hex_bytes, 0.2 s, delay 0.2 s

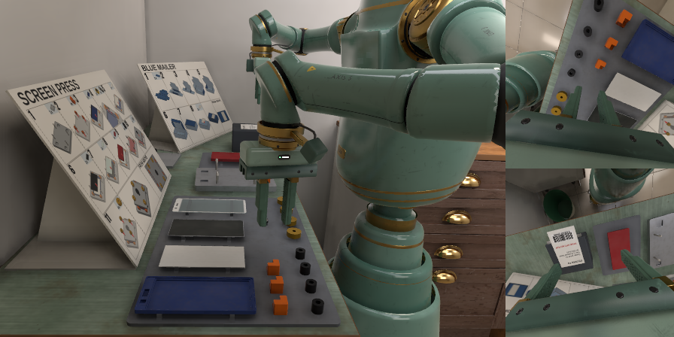R 28 151 1179, 0 100 0, 5 0 -100, 110. L 47 257 546, 0 100 1, -97 0 -26, 30. Base. Camera 334, 2 31 95, 100 -5 0

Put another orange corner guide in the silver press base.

8008008008008008000008978068D981E80C89DB9F800800800
